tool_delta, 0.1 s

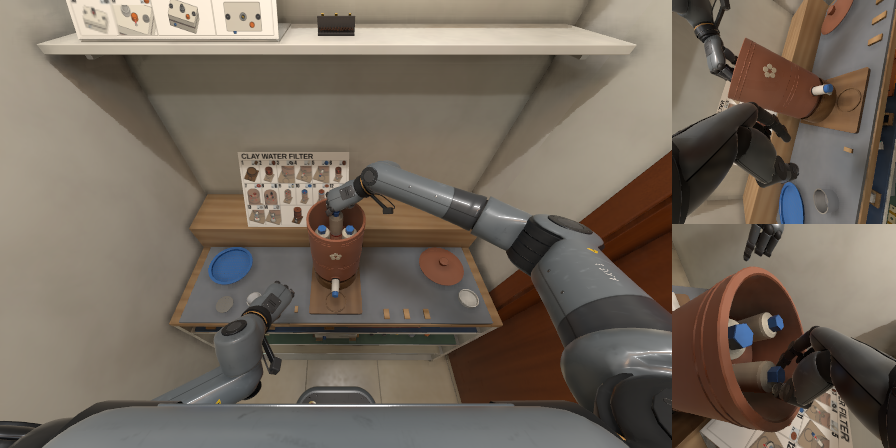R -3 539 512, -21 86 46, -93 -4 -35, 9, tips 15 28 123, 25 62 125, 6 45 63, -14 43 56. L -165 624 237, -30 89 34, -58 11 -81, 20, tips 17 -21 124, 26 -72 125, 6 -44 74, -13 -40 66. Base. Head 0 50. Camera 877, 0 77 64, 100 0 0

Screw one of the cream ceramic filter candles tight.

R501501498501500500491t506524492i498479491m500500500r500500500 L500501499500500500501t500501500i500499500m500500500r500499499 B500500500 E501500
